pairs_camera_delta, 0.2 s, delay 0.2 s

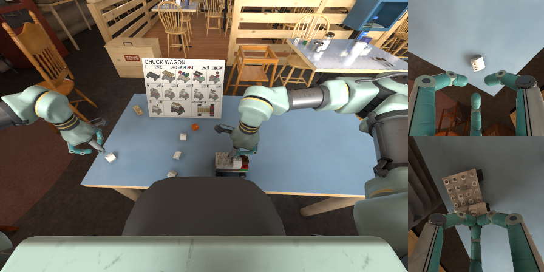R 133 67 528, 0 62 78, 72 -55 44, 4, tips 0 -9 132, 9 5 132, -9 5 132. L -442 55 566, 0 62 79, 88 38 -30, 35, tips 0 26 133, 21 -12 132, -22 -13 133. Base. Head 0 52. Camera 1282, 0 -62 -79

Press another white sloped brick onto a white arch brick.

R: position x=+2 y=+4 z=+3 rotation rx=-0.1 ry=-0.3 rz=-0.4 grip=-4 thumb thumb_x=+0 thumb_y=+8 thumb_z=-6 index index_x=-13 index_y=-6 index_z=-11 middle middle_x=+13 middle_y=-5 middle_z=-9 | L: position x=+0 y=+0 z=+0 grip=-1 thumb thumb_x=+0 thumb_y=+0 thumb_z=+0 index index_x=+0 index_y=-1 index_z=+0 middle middle_x=+0 middle_y=+0 middle_z=+0 | base forward=+0 left=+0 turn_left=+0.0 | head pan=+0.1 tilt=+0.0
